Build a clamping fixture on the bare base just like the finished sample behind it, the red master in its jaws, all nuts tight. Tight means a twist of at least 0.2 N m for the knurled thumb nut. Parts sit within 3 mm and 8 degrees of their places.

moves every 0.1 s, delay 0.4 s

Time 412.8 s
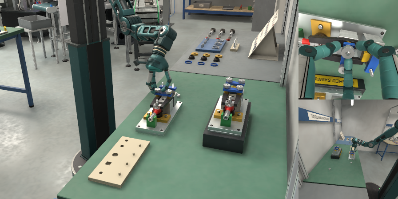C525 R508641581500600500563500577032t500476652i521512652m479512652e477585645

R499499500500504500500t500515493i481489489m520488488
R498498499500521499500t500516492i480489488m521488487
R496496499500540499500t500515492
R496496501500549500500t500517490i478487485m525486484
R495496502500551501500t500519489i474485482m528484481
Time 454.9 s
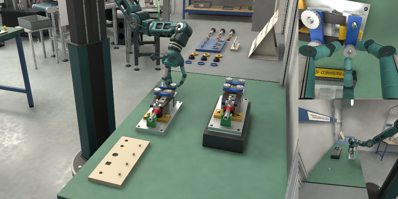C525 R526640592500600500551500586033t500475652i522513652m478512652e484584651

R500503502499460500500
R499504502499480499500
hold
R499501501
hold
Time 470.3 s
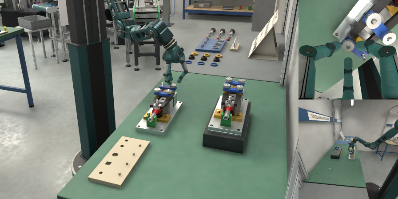C525 R526632593500600500401500515036t500474652i523513652m477513652e471589648

R500486500
R500495500
hold
hold
hold
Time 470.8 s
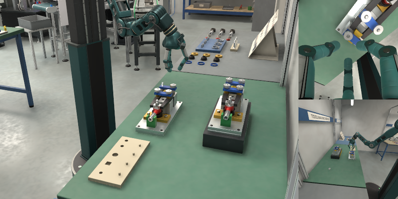C525 R526620592500600500401501515036t500473652i523513652m477513652e473586645

B505500499
B515500497
B528500494
B539500492
R504504496501500501500 B550500489
B557499488
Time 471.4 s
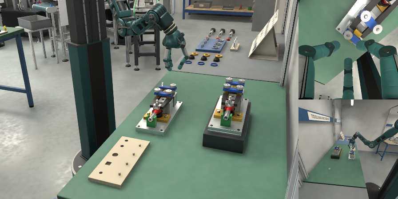C525 R527619592501600500401501515036t500473652i523513652m477513652e474586643

B562499486
B564499487
B563499487
B559499488
B554499489
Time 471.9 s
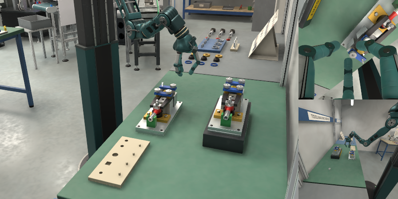C525 R540620570500600500402500519036t500473652i523513652m477513652e491586621

B546500491
B536500493
B524500495
B511500497
hold
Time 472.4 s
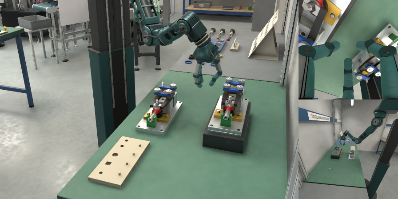C525 R557620541500600500403500523036t500473652i523513652m477513652e509586596

hold
hold
hold
hold
hold
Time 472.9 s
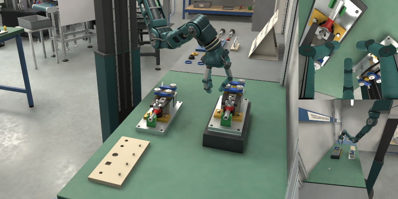C525 R561620534500600500403500525036t500473652i523513652m477513652e513586591

hold
hold
hold
R503491507497495498500
R508484515493489495500
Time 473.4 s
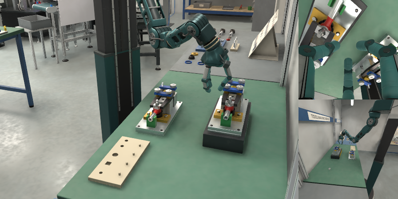C525 R561620534500600500403500525036t500473652i523513652m477513652e512586591

R513487525486477492500
R515493533479467489500
R515497535474463488500
R514500532471464488500
R513503528468466489500
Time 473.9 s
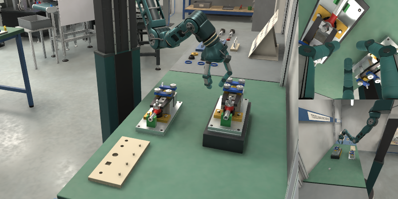C525 R564615540508599490401509506037t500473652i523513652m477513652e511590597

R512503525467467491500
R513503526468466497500
R515502528468464504500
R515502528469464509500
R515502527469465512500
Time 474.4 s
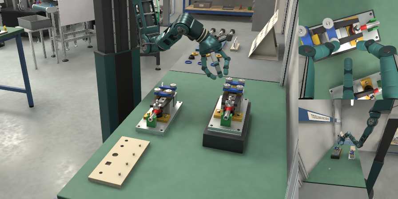C525 R571614555542581458419513443037t500473652i523513652m477513652e498601619

R515502526469466514500
R515501526469467516500
R515500526469467517500
R515501526469468517500
R515501526469468517500
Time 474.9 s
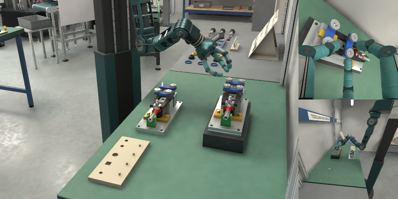C525 R580615570565559453473460412037t500473652i523513652m477513652e497602625

R514501526468468517500
R514500525467468517500
R514500525467469516500
R514501525467469515500
R514501525467468514500
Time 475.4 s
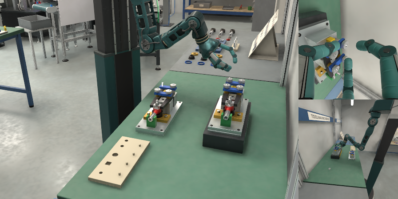C525 R588615584574555462537419454037t500473652i523513652m477513652e502601627

R515501525467468514500
R515501525467468514500
R515500526467468514500
R514500526468467515500
R515500526470466517500
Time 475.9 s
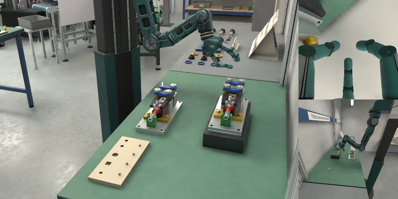C525 R595616598578556474562431537037t500473652i523513652m477513652e504601633

R516500526472466518500
R516500527475465520500
R516501527478464522500
R516501526481464525500
R516502524484464527500
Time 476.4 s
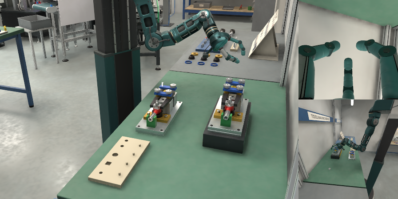C525 R604616613573567486529487595037t500473652i523513652m477513652e506601637

R516506523488465530500
R515513522491465532500
R514523521494462530500
R513534519496462525500
R510548515498470515500
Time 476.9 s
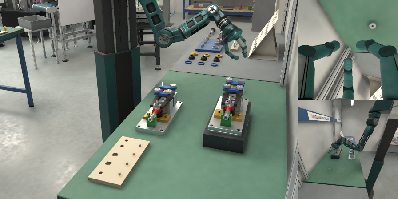C525 R611617628542591497460521589037t500473652i523513652m477513652e523595639

R507558512500481505500
R503563509501491500500
R501562506501497499500
R500552503
R500538500
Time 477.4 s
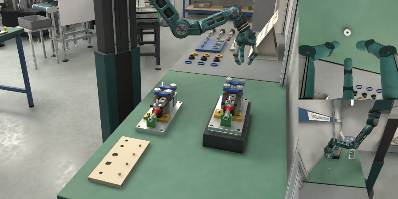C525 R617636638499600499411500546037t500473652i523513652m477513652e537587640

R500520500
hold
hold
R499500499
R500501499
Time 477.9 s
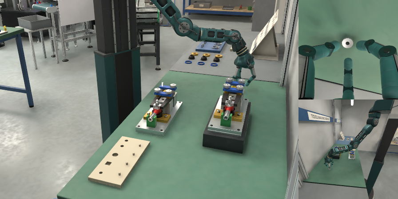C525 R618663640499600500409499541037t500473652i523513652m477513652e540584641

R500507499
R501513499500500499500
R501514499
R500512499
R500507500
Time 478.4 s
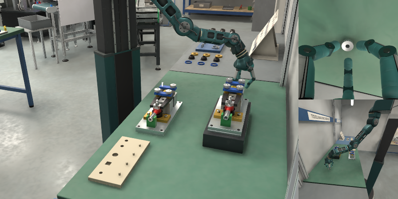C525 R618664640500600500409500542037t500473652i523513652m477513652e540584641

hold
hold
Rt500502500i498499500m502499500
Rt500504500i496498500m504498500
Rt500504500
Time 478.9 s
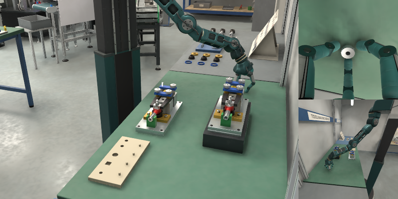C525 R618669640501600500409501542036t500473652i523513652m477513652e543581641

Rt500504500i496498500m504498500
Rt500504500i496498500m504498500
Rt500504500i496498500m504498500
Rt500504500i496498500m504498500
Rt500503499i496498498m504498498
Rt500510495i486492492m514492492
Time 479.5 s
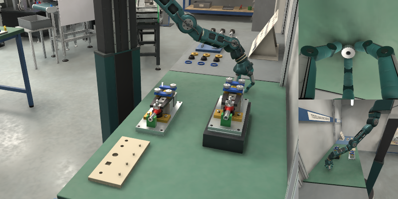C525 R618669640501600500409501542027t500478652i519511652m481511652e543582641

Rt500518490i477487485m523487485
Rt500520489i475486483m526485483
Rm525486484
Ri476486484
hold
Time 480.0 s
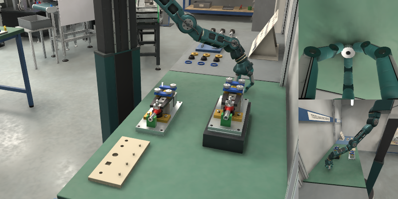C525 R618669640501600500409500542020t500482652i516509651m484509652e543582641

hold
R500489500
R500478500
R499474500
R499475500
R499485500
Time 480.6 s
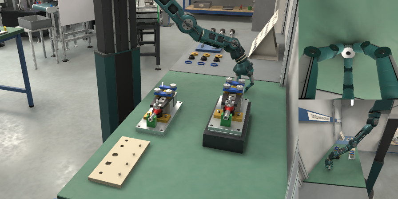C525 R618668640501600500409501542020t500482651i516509651m484509651e542583641

R500495500
hold
hold
B497500499
B489500494
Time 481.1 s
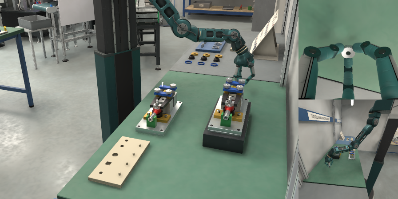C525 R618658640501600500409501542020t500482651i516509651m484509651e537587641

B478500487
B467501481
B457501475
B448501472
B441502468
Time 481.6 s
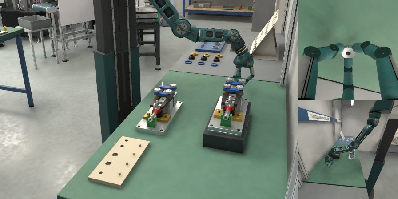C525 R615659640500600500410500543020t500482651i516509651m484509651e534586643

B437502464
R500500500 B435502464
B435502464
B437502464
B441502467
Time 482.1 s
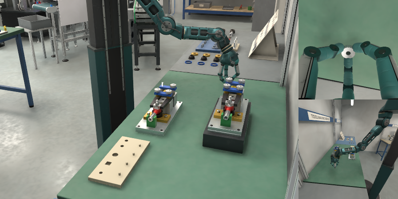C525 R593658649501600500416501554020t500482651i516509651m484509651e516586659

B447502471
B456501476
B465501482
B476500487
R501501498 B488500494
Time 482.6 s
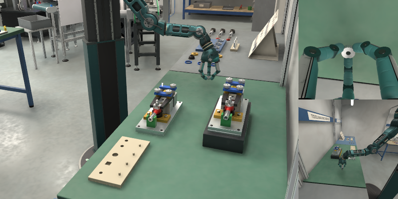C525 R573658660501600500424501565020t500482651i516509651m484509651e497586680

hold
hold
hold
hold
hold
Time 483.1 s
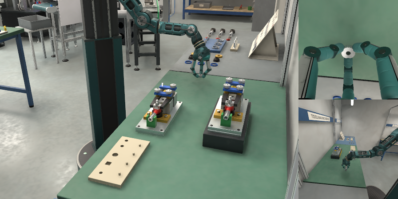C525 R568658664501600500426501567020t500482651i516509651m484509651e491586689

hold
hold
hold
R495489493500501500500
R488478486500503500500
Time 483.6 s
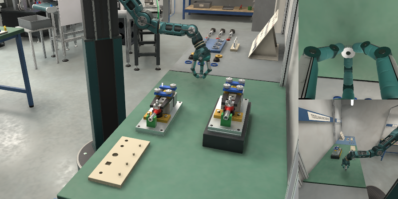C525 R568658664501600500426501567020t500482651i516509651m484509651e491586688

R478475475500505500500
R470477465500507500500
R466481460500508500500
R466484458500507501500
R466485458500507501500
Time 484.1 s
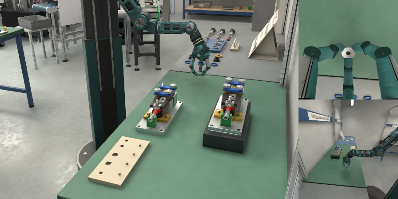C525 R563651657501600500429501570020t500482651i516509651m484509651e486590687

R466485458500507501500
R466485459500507501500
R466485459500507500500
R465485458500507500500
R465485458500507501500
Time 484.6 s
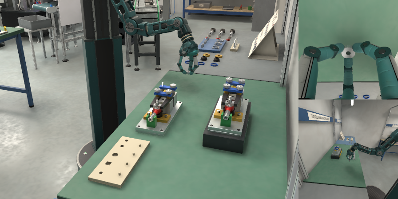C525 R545641634501600500439501579020t500482651i516509651m484509651e476594680

R466485458500507501500
R466487459500508501500
R468493460499509500500
R470501464499508500500
R481510478500505500500
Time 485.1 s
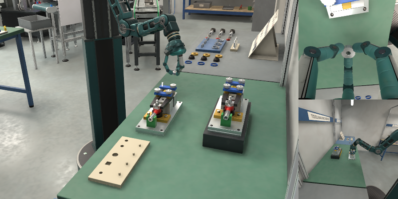C525 R526633611500600500450500587020t500482651i516509651m484509651e471593671

R493514491
R499510499
hold
hold
Ri476487485
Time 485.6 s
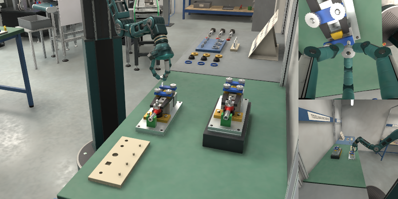C525 R514635596501600500460500592020t500482651i516509651m484509651e468591664

R500501500
R500505500499500501500
R501508501
R501506502
hold
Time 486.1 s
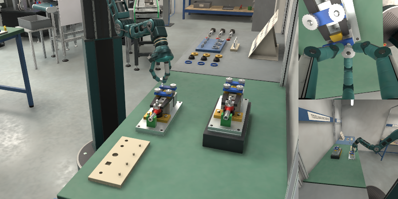C525 R514636596501600500460500592020t500482651i516509651m484509651e468592664

R500500500
hold
R500501500
R500504500
R500507500
R500505500
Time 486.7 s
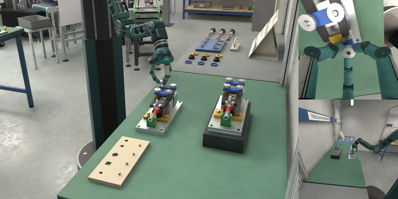C525 R514639597500600499460501592020t500482651i516509651m484509651e467592665

hold
hold
R501499498500522500500
R501498496500544500500
R500498496500551500500
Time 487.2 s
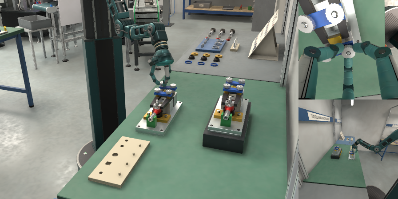C525 R514641597500600499460501592020t500482651i516509651m484509651e467592665

R499498497499552500500
R499498498499553500500
R498498499499552500500
R497498500500552500500
R496497501500553500500
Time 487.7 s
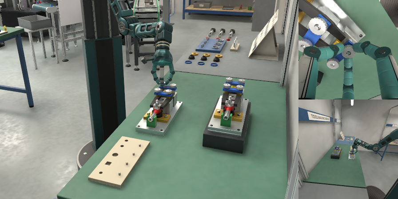C525 R514641597500600500529500596020t500482651i516509651m484509651e475587662

R496498502500553501500
R496498502500552501500
R497498502500552498500
R498498501499553496500
R498498501498553496500
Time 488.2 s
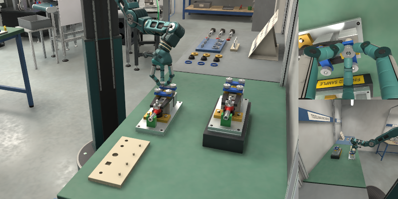C525 R514641597501600499595500530020t500482651i516509651m484509652e486574651

R499498502498553495500
R499498501500552495500
R500498501503552496500
R500498501504553497500e487494486
R500499502505553498500i475487484m526486483
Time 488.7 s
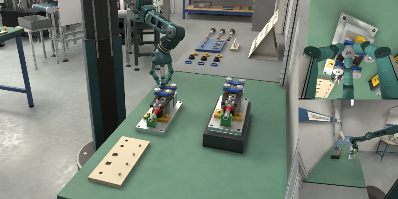C525 R514641597504600493578493437020t500483651i516509651m484509652e487559639

R501498503505552499500i475487484m526487483
R501498504505552500500i475487484m526487483
R501498504504552499500i475487484m526487483
R501498503502552499500i475487484m526487483
R502498502500552498500i475487484m526487483
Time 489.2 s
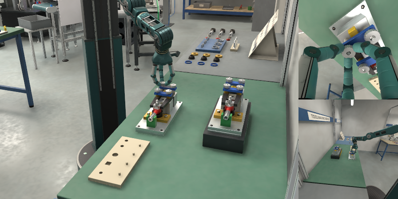C525 R514641597500600496491496400020t500483651i516509652m484509652e479562636

R502498501499552498500i475487484m526487483
R502498500500553498500i475487484m526487483
R503498499500553498500i475487484m526487483
R503498498499552499500i475487484m526487483
R503498498498552499500i475487484m526487483
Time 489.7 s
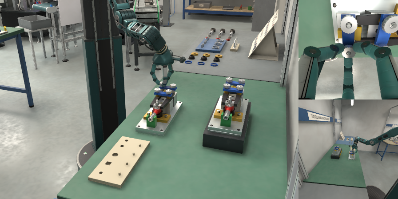C525 R514641597498600499413498451020t500483651i516509652m484509652e469580647

R501500499498552499500i475487484m526487483
R500501500498549499500i475487484m526487483
R500501500499531499500i475488484m526487483
R500501500499511499500i475488484m526487483
Ri475488484m526488484
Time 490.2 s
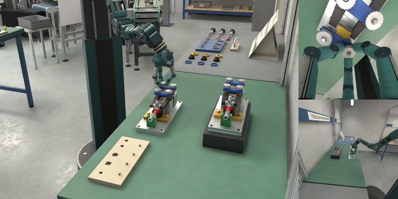C525 R514641597499600500411499545020t500483651i516509652m484509652e465590660

R500500500i475488484m526488484
Rt500514493i480490489m520490489
Rt500505498i493497497m507497497
Rt500499500i501500500m499500500
Rt500499500
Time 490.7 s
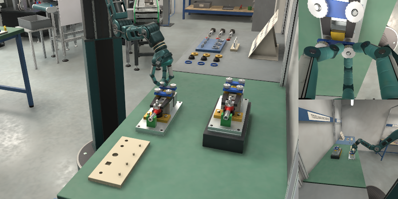C525 R514641597500600499426501567020t500482651i516509651m484509651e465592663

R500501500t500499500i501501500m499501500
Rt500498500i502501500m499501500
Rt500497500i502501500m498501500
Rt500498499
Rt500499500i502501500m498501500
Rt500498500m498501500
R500499500500497500500t500498501i502501500
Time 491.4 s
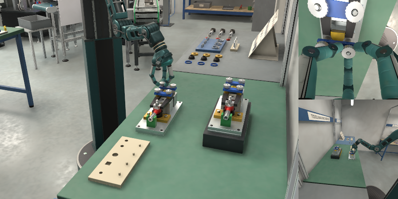C525 R514641597500600499426500567026t500479652i519511652m481511652e465592663

R502498499500479501500t500498501
R504496498500459501500
R503497499501449500500
R500499500501448500500m499500500
R499500501501448500500
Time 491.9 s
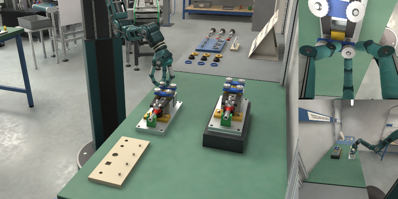C525 R514641597499600499418500557032t500476652i521512652m479512652e465591662

R499499503501448500500
R499499503500448499500
R499500503500448500500
R499500502501448501500
R499499500501449501500
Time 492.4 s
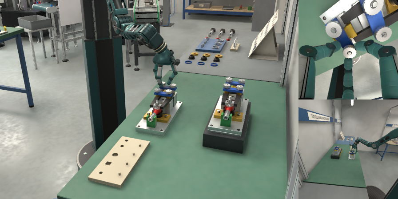C525 R515640597499600499406499465033t500475652i522513652m478513652e468583650

R499499499499448500500
R499499499497448499500
R499498500496448499500
R499498501495448500500
R499499501496448501500
